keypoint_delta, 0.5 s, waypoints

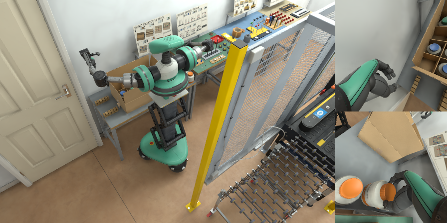R 135 1591 1996, -8 97 24, -94 1 -35, 48, tips 16 15 124, 24 78 125, 7 78 125, -10 42 57, -22 41 51. L -642 1383 1604, 3 96 -26, 10 -26 -96, 17, tips 15 -31 124, 24 -62 125, 6 -63 125, -10 -40 66, -21 -39 59. Base. Camera 1765, 1 78 63, 100 -1 0

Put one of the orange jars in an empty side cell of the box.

R481424490483501493511499503t501523495i499488498m500488497r500500500l500501499 L500500499500499497499501505t500500501i500500500m501500500r500500500l501500499
